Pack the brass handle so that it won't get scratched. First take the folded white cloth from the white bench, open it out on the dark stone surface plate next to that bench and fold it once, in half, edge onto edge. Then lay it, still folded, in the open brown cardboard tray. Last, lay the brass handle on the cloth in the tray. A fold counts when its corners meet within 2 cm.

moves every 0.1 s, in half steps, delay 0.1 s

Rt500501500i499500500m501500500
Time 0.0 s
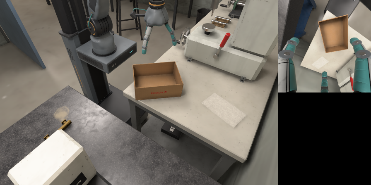C547 R514605422500600500560500580142t500418647i571541647m429541647e460530478

R514508498498494500500t500512500i490494500m510494500
R536524496496486501500
R564546496496474501500t500510499i491495499m509495499
R588562494494466501500t500507499i491495499m509495499
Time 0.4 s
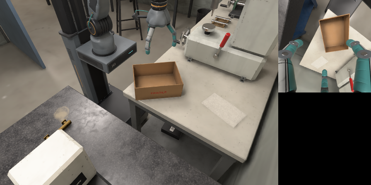C547 R517607422500600499556501583125t500429647i561535647m439535647e461531478

R602572492492460501500t500506500i490495500m510495500
R610576491490456502500t500505500i490494500m510494500
R610578493490456500500t500506500i489494500m511494500
R612578492492456499500t500507500i490494500m510494500
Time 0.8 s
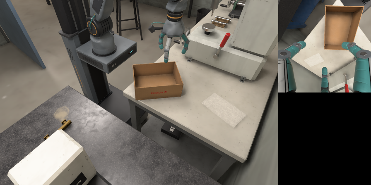C547 R533619420499600495536505593103t500437647i550529647m450529647e473536473

R612578492492456499500t500508500i490494500m510494500
R612580492492456499500t500509500i490494500m510494500
R610580493490454500500t500509500i490494500m510494500
R610578493490454500500t500509500i490494500m510494500
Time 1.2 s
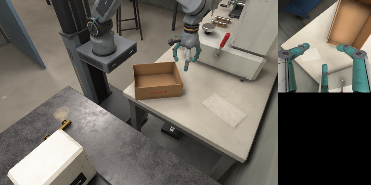C547 R552632419500600490512510599077t500448646i537522647m463522647e487546468

R610578491490456500500t500512500i491495500m509495500
R608580489492460499500t500512500i496497500m504497500
R601584488492464499500t500512500i497498500m503498500
R593588485494470499500t500502500i495497499m505497499
